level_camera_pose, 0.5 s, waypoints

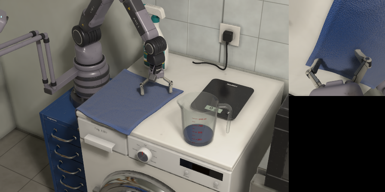R 20 927 1388, 0 100 0, -100 0 -10, 92. Camera 939, -2 56 83, 100 3 0
R505732597500600500400500490092

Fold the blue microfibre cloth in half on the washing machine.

R505734597
